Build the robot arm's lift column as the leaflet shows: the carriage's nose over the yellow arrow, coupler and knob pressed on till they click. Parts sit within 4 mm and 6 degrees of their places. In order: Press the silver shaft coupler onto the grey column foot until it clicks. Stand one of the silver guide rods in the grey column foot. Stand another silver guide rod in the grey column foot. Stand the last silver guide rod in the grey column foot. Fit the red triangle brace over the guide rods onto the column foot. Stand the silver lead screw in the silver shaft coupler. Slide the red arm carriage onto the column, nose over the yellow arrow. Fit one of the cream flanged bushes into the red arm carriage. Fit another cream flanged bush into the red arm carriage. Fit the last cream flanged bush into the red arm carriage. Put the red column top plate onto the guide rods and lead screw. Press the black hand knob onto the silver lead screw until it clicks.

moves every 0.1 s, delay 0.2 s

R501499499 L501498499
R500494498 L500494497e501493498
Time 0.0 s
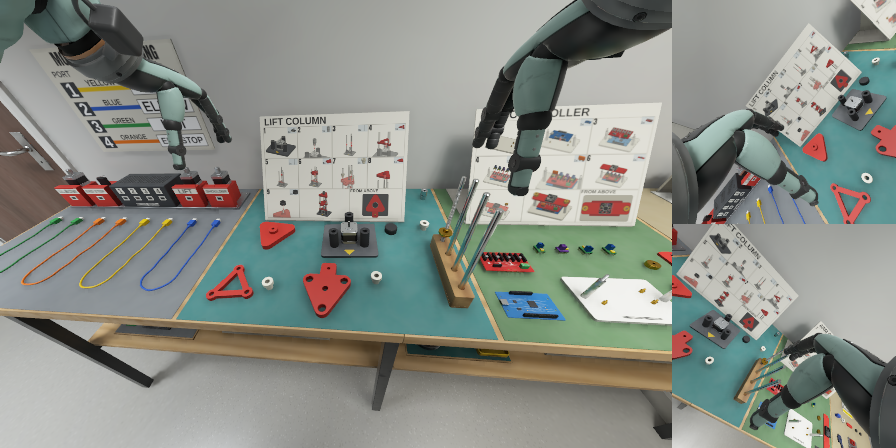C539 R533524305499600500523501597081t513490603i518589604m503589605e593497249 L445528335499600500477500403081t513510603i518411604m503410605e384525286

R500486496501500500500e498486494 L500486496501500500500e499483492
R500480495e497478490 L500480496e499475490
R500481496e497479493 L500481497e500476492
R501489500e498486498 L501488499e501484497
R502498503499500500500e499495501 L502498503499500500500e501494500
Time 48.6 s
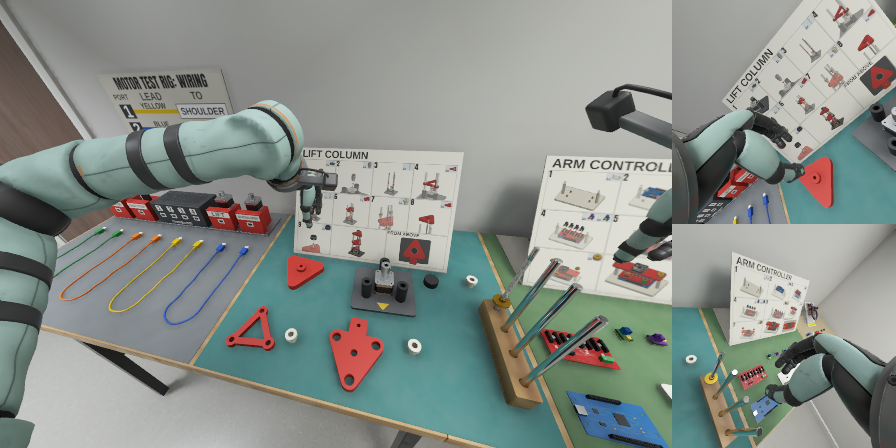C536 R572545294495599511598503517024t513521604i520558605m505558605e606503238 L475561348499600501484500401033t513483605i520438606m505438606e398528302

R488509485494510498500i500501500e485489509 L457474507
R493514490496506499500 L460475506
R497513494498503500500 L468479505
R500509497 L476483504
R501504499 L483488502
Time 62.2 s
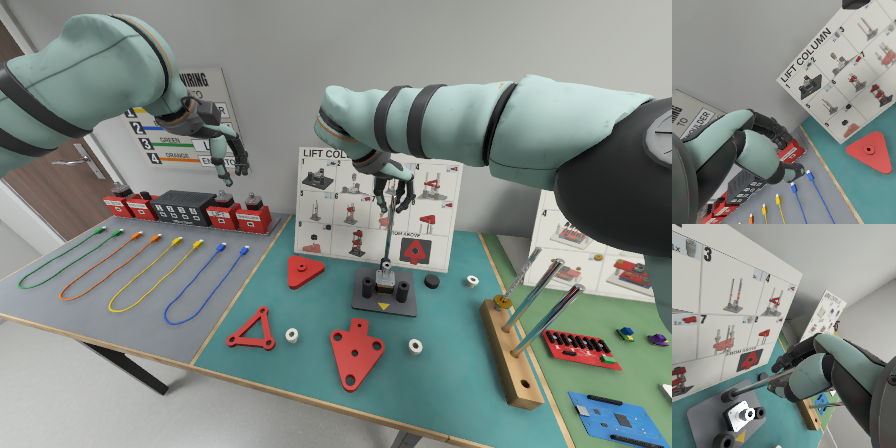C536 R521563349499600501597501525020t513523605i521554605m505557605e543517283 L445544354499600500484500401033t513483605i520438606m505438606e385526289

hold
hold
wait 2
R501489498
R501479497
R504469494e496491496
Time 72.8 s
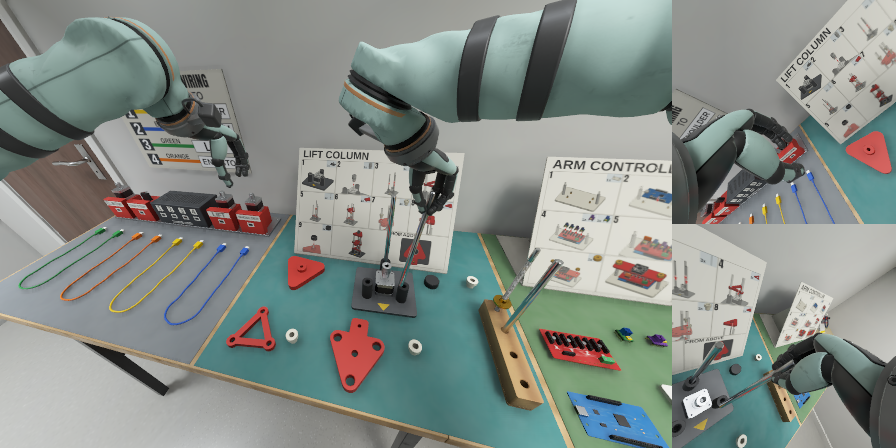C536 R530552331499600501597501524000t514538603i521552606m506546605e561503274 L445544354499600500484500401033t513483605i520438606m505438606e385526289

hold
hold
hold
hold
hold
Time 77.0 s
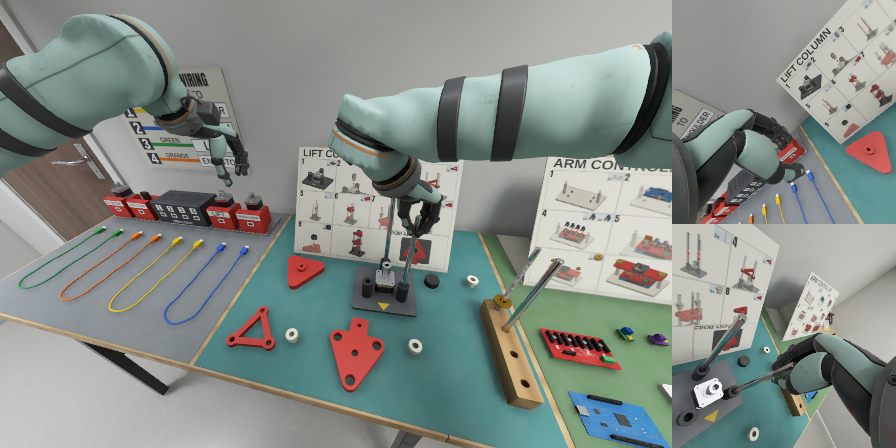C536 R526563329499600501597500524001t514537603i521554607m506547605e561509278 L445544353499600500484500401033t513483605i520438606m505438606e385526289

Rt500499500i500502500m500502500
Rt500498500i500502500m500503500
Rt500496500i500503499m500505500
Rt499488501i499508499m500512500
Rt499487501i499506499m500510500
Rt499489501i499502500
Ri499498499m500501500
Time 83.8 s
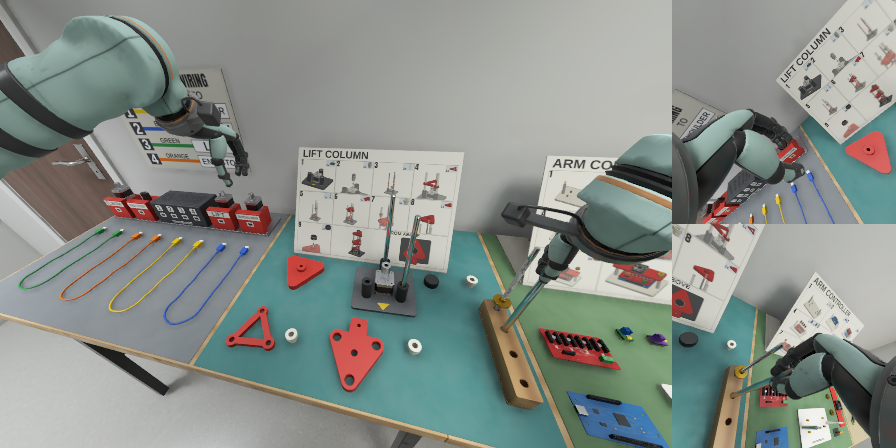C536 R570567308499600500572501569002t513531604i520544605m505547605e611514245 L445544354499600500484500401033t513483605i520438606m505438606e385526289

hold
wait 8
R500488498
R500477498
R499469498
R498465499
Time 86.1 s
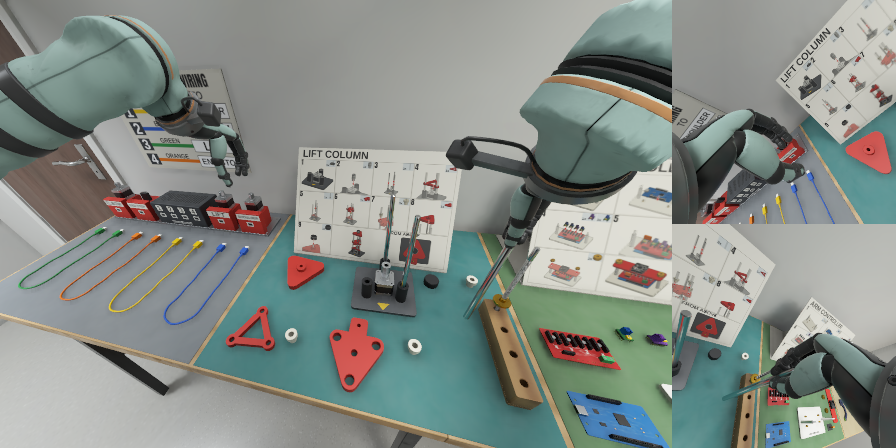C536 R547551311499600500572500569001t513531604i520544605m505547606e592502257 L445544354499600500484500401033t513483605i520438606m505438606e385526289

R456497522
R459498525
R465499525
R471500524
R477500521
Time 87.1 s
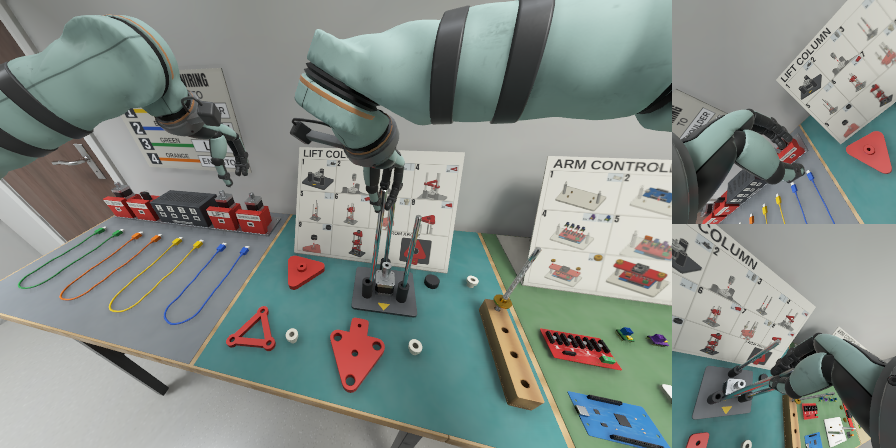C536 R511551334499600500572501569001t513531604i520544605m505547606e556504275 L445544354499600500484500401033t513483605i520438606m505438606e385526289

hold
hold
hold
hold
hold
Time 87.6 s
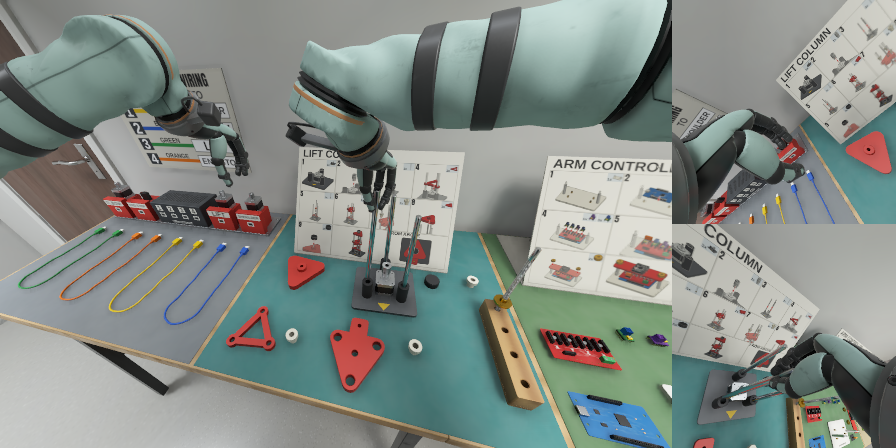C536 R510552336499600500572501569001t513531604i520544605m505547606e555505276 L445544354499600500484500401033t513483605i520438606m505438606e385526289

hold
hold
hold
hold
R502498498
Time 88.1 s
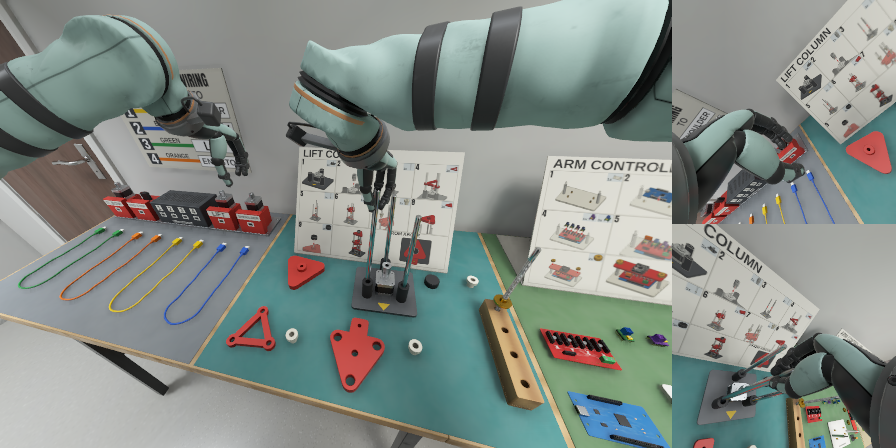C536 R510552336499600500572501569001t513531604i520544605m505547606e555505276 L445544354499600500484500401033t513483605i520438606m505438606e385526289

hold
R501498498
hold
hold
hold
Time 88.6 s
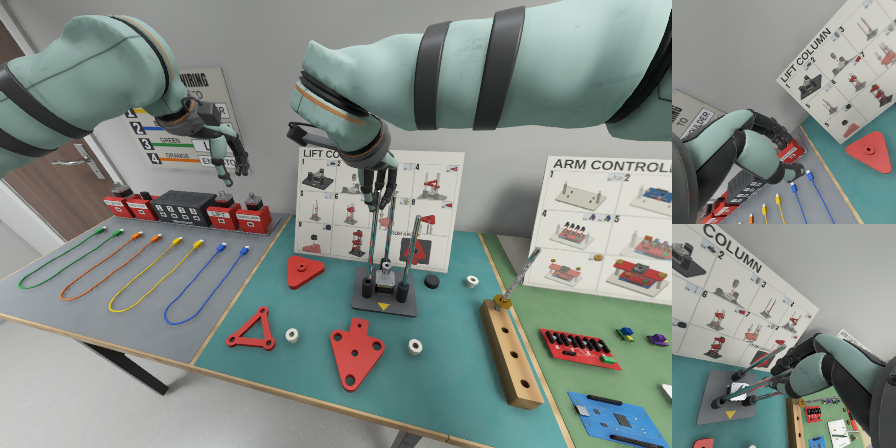C536 R510552336499600500572501569001t513531604i520544605m505547606e555505276 L445544354499600500484500401033t513483605i520438606m505438606e385526289

hold
hold
R501498498
R501499497
R500499496
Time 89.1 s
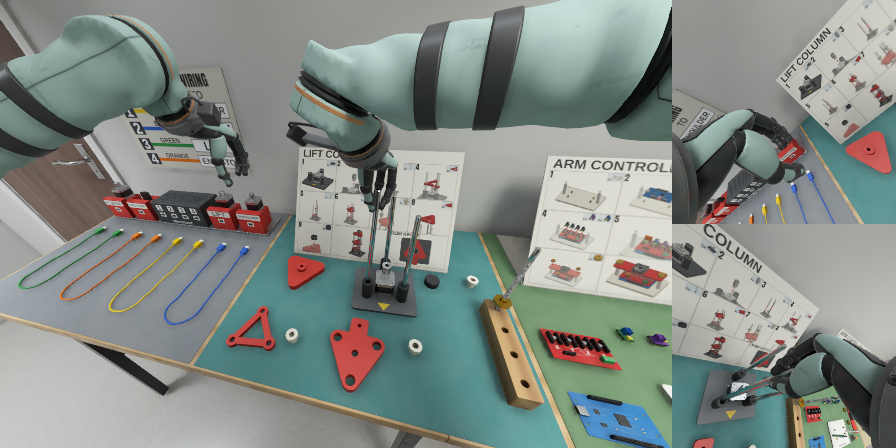C536 R510552336499600500572500569001t513531604i520544605m505547606e555505276 L445544354499600500484500401033t513483605i520438606m505438606e385526289

R500499496
R500499496
R500500496
R501501497
R501502498
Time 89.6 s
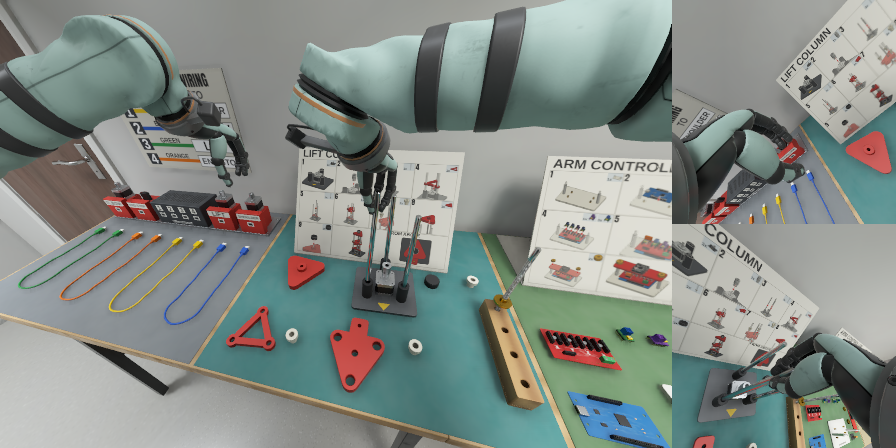C536 R510553334499600501572500569001t513531604i520544605m505547606e556505276 L445544354499600500484500401033t513483605i520438606m505438606e385526289

R501503498e501507505
R500504499
R499504499
R497502499
R497502499
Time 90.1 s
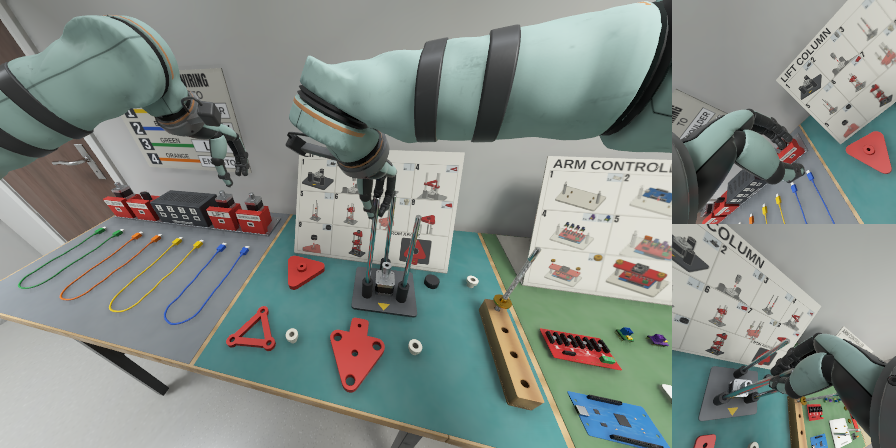C536 R510555334499600500572500569001t513531604i520544605m505547606e556507277 L445544354499600500484500401033t513483605i520438606m505438606e385526289

R498503499
R500503499
R501503498
R501504498
R501504499
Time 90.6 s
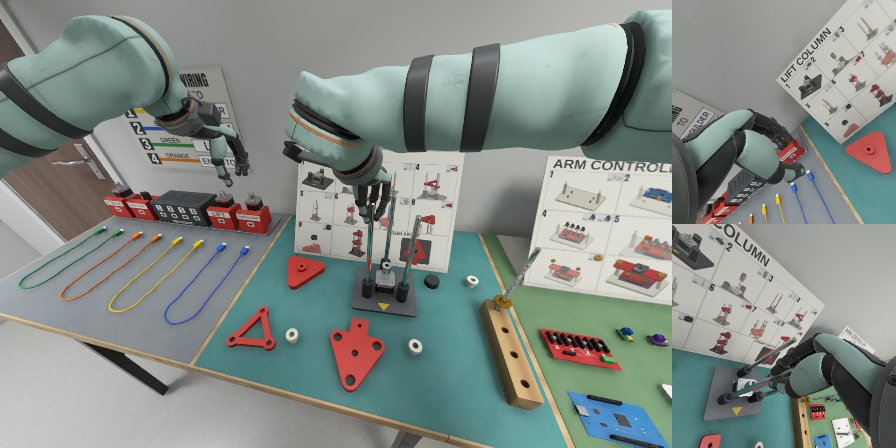C536 R508558334499600500572500569001t513531604i520544605m505547606e555508278 L445544354499600500484500401033t513483605i520438606m505438606e385526289

R500504499
R500503498
R501503498
R501504498
R501504498
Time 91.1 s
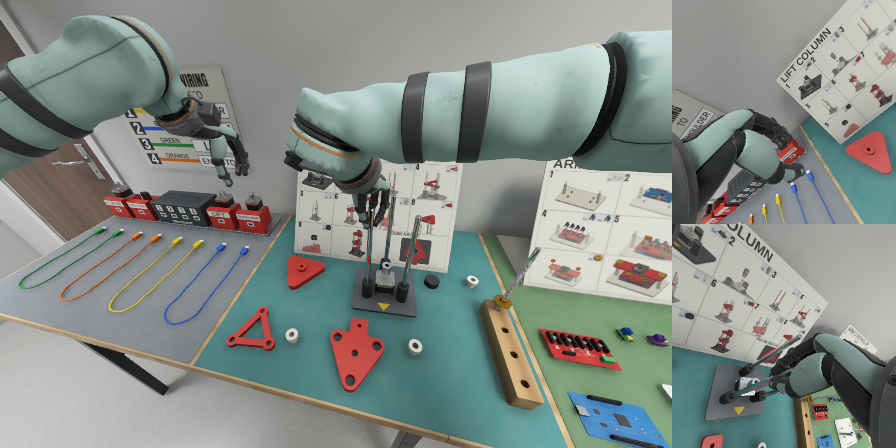C536 R508561334499600500572500569001t513531604i520544605m505547606e556510279 L445544354499600500484500401033t513483605i520438606m505438606e385526289

hold
R501499499
hold
hold
Rt501507498m500495498
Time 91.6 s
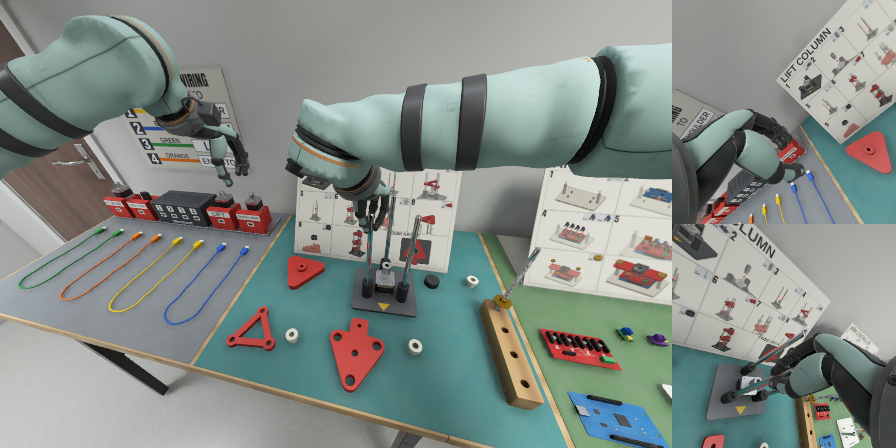C536 R508563334499600500572500569002t513531604i520544605m506547606e556510280 L445544354499600500484500401033t513483605i520438606m505438606e385526289

Rt500503499i500499499m500498499
Rt500499500i500501500m500501500
Ri500501500
Rt500498500i500502500m500502500
R501499498t500498500i500502500m500502500
Rt500496500i500504500m500504500
Rt500491500i500511500m500509499
Rt500487500i500515500m500513499
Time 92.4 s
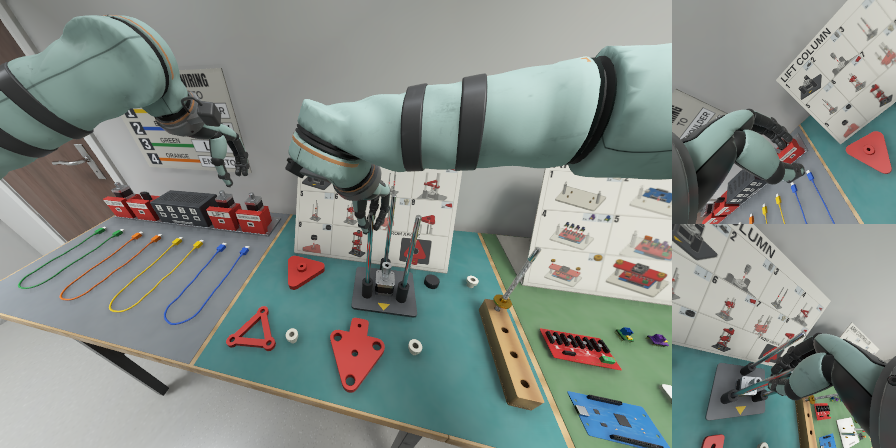C536 R508563334499600501572500569007t513528605i520547605m506550606e556510280 L445544354499600500484500401033t513483605i520438606m505438606e385526289

Rt500490500i500513500m500510500
hold
hold
hold
hold
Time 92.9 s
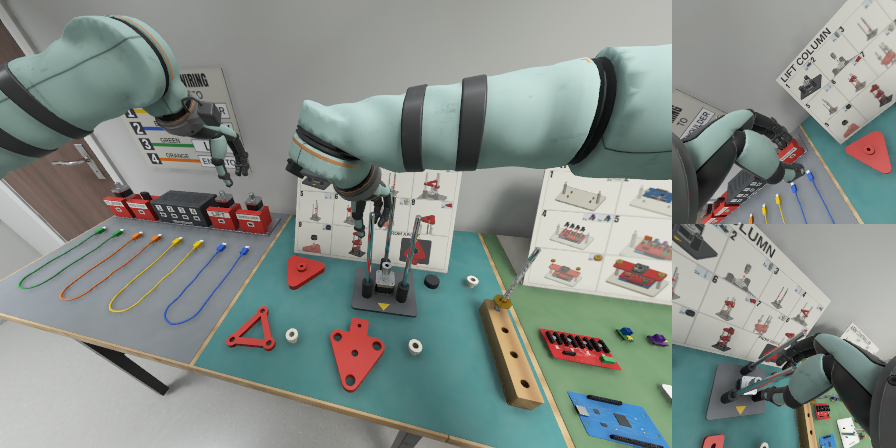C536 R508563334499600500572500569034t513516605i520563605m506563605e556510280 L445544354499600500484500401033t513483605i520438606m505438606e385526289

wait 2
R501489499 L501503496501504500500t500501500i500499500m500499500
R502478499 L502510492501508500500
R505468497500499500500 L502517488500512500500
R511464496500498500500 L502521486500516500500t500501500
R527473493500496500500 L502524485500517500500
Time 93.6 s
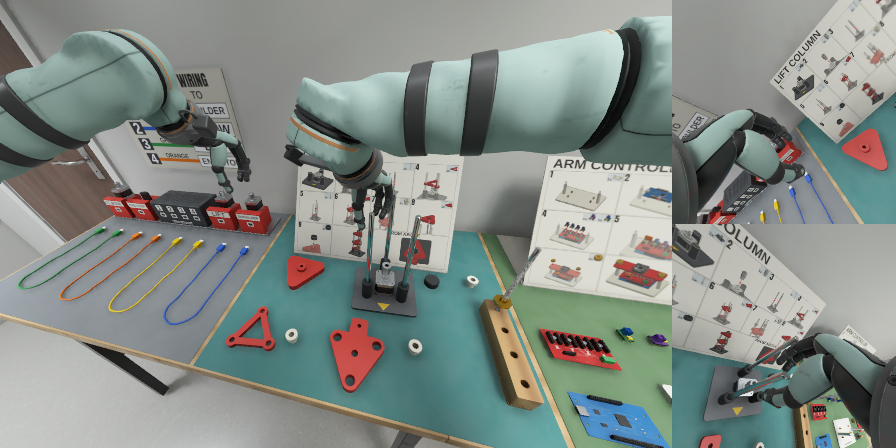C536 R510553334499600500571501570035t513515605i520563605m506563605e556506277 L445550350499600501469501405034t513484605i520437606m505437606e382528286

R543486491500494500500 L503525485499518500500
R550493490500493500500e550501487 L504524485499519500500
R551495490500493500500 L503524485500518500500
R550495489499493500500 L502524485500518499500
R549496489499493499500 L501524485499519499500
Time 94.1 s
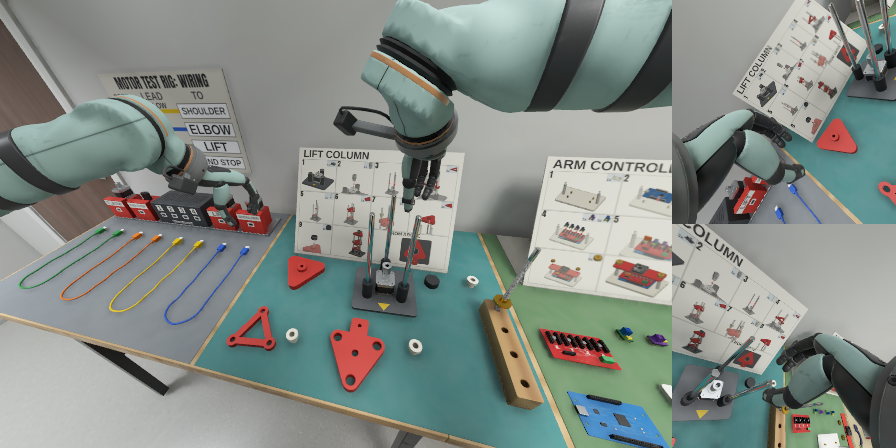C536 R531547330498600501564500577035t513515605i520563605m506563605e578503268 L446564344499600502441501419035t512484605i520437606m505437606e375532279

R548496490500493499500 L501525486499518500500
R549497490500493500500 L502526486500518500500
R550496490499493500500 L503525485500519500500
R550495490499493500500 L503525485500519500500
R549495490500493500500 L502525485500518500500
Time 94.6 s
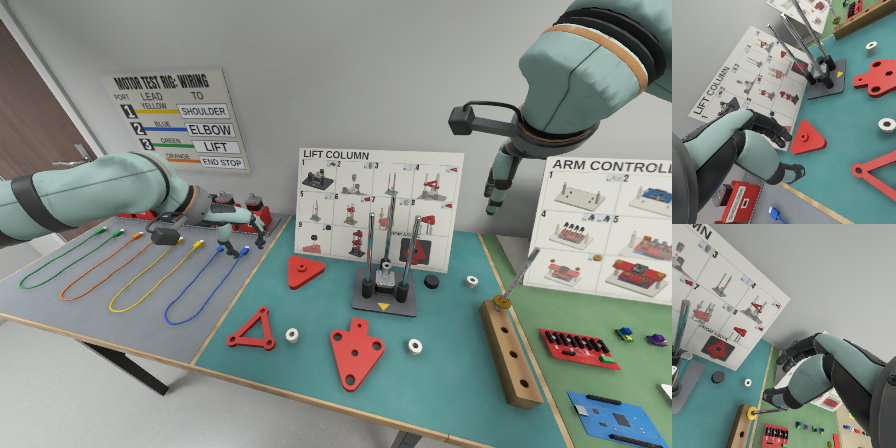C536 R558546325499600500552500586035t513515605i520563605m506563605e601507253 L448579336500600501417501445035t512484605i520437606m505437606e372534275

R548495490500493500500 L502525485500518500500
R546495491500493499500 L501525485500518500500
R542496492500494499500 L500525486500516501500
R534496493500495500500 L501524489500513501500
R526497494500497500500 L501523491500509500500
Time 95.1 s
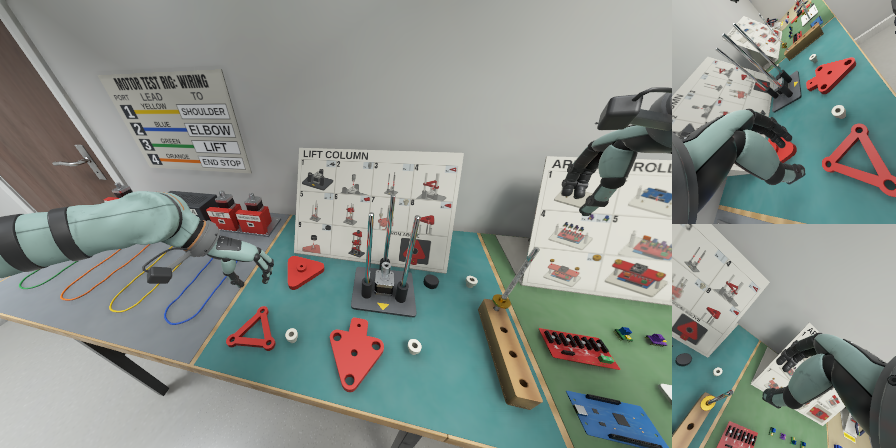C536 R584544321499600500540500592035t513515605i520563605m506563605e614514237 L449594329500600502403501476035t512484605i520437606m505437606e371538276

R517498495500498500500 L500517495500505500500
R510498497 L499510498
R505498498 L499504499
L500501499
hold
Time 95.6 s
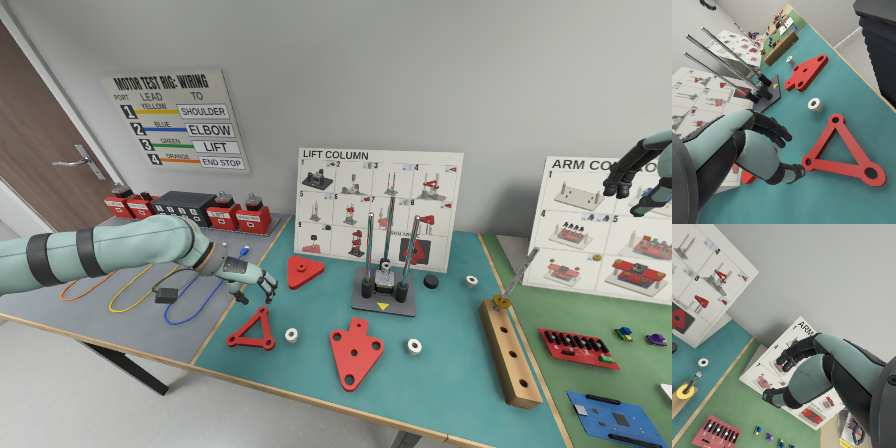C536 R593543319498600500536501593035t513515605i520563605m506563605e617517231 L449602326500600501401501485035t512484605i520437606m505437606e372541277

hold
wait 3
R499498499 L499498499
hold
R499499499
hold
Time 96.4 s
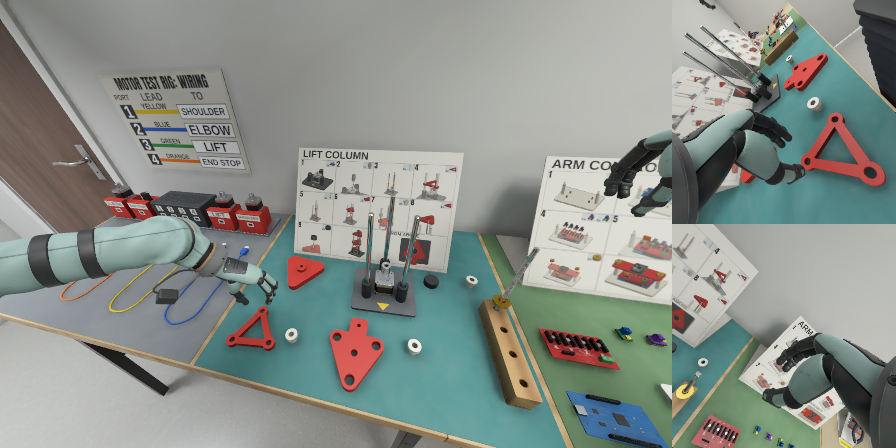C536 R592543319498600500536501593035t513515605i520563605m506563605e617517232 L449602326500600501401501485035t512484605i520437606m505437606e372541277

hold
L500507499
L499516499499500500500
L499520500
L500519500
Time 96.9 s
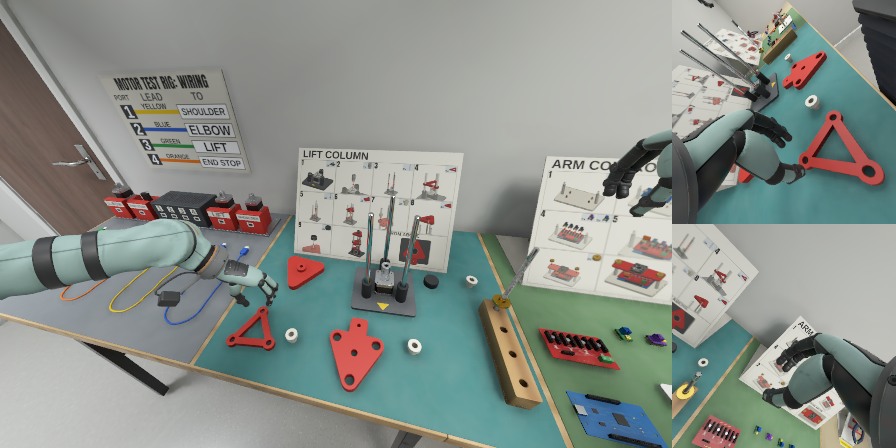C536 R592543319498600500536501593035t513515605i520563605m506563605e617517232 L449606326500600501401500485035t512484605i520437606m505437606e372543278

L500514499
L500508499
L500503499
hold
hold
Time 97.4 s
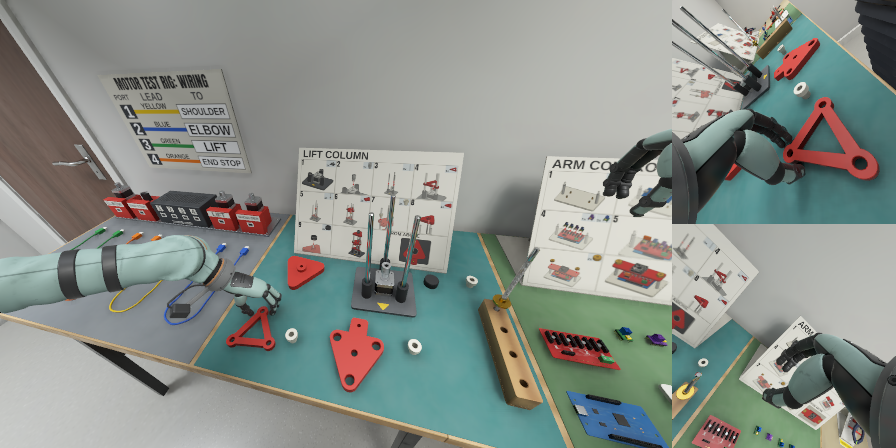C536 R592543319498600500536501593035t513515605i520563605m506563605e617517232 L449614327500600500401500485035t512484605i520437606m505437606e372547280

hold
L500499499
L500499499500501500500
hold
Lm500500499
hold
Lt500497500i500504500m500504500
Lt500495500i500507500
Lt500495500m500505500
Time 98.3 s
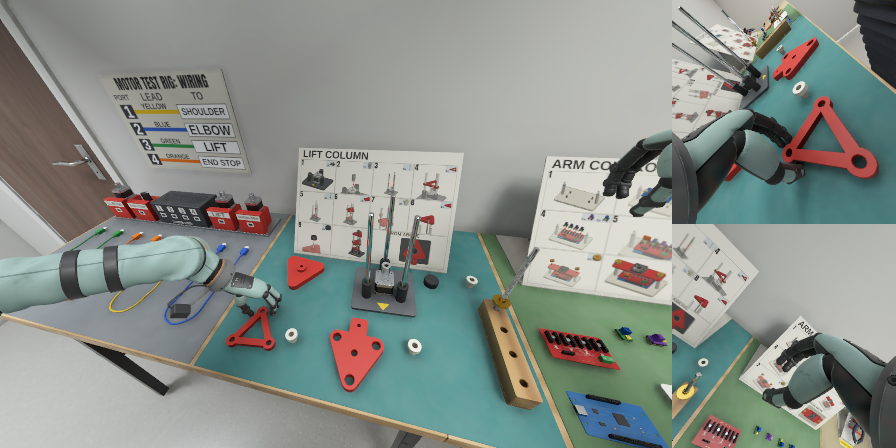C536 R592543319498600500536501593035t513515605i520563605m506563605e617517232 L449614327500600500401500486034t513484605i520438606m505438605e372547280

Lt500495500i500507500m500505500
Lt500495500i500507500m500505500
Lt500496500i500507499m500505500
Lt500501500i500502499m500505500
Lm500505500
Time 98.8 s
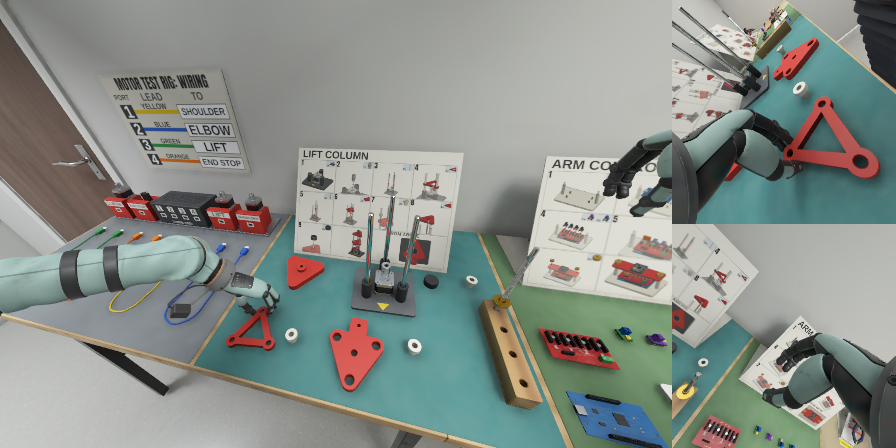C536 R592543319498600500536501593035t513515605i520563605m506563605e617517232 L449614327500600500401500486020t512478605i520446606m505445605e372547280

Lt501494499i499504499m500501499
Lt501488497i499507498m500502498
Lt502483496i499509498m500504498
Lm500505498
Lt501489497i499507498m500503498
